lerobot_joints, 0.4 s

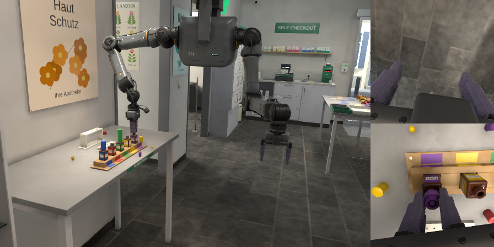R joints 25 84 -88 122 -33 -33 -166, 165 -393 991, 0 0 -100, 100 10 0, 25. L joints 11 4 22 87 -1 -98 -22, 465 420 1026, 0 0 -100, 0 -100 0, 94. Torso joints 697. Base. Camera 1745 386 1473, -93 -27 -24, -29 96 3
{"right_j1.pos": 25.0, "right_j2.pos": 84.4, "right_j3.pos": -87.8, "right_j4.pos": 121.9, "right_j5.pos": -33.2, "right_j6.pos": -32.9, "right_j7.pos": -166.3, "right_grip.pos": 27, "left_j1.pos": 10.5, "left_j2.pos": 4.2, "left_j3.pos": 22.1, "left_j4.pos": 87.0, "left_j5.pos": -1.0, "left_j6.pos": -98.3, "left_j7.pos": -21.5, "left_grip.pos": 100, "t1.pos": 696.6, "forward.pos": 0.0, "left.pos": 0.0, "turn_left.pos": 0.0}

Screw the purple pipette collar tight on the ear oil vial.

{"right_j1.pos": 24.8, "right_j2.pos": 83.8, "right_j3.pos": -87.9, "right_j4.pos": 121.3, "right_j5.pos": -32.8, "right_j6.pos": -32.9, "right_j7.pos": -166.6, "right_grip.pos": 1, "left_j1.pos": 10.5, "left_j2.pos": 4.2, "left_j3.pos": 22.1, "left_j4.pos": 87.0, "left_j5.pos": -1.0, "left_j6.pos": -98.3, "left_j7.pos": -21.5, "left_grip.pos": 100, "t1.pos": 696.6, "forward.pos": 0.0, "left.pos": 0.0, "turn_left.pos": 0.0}
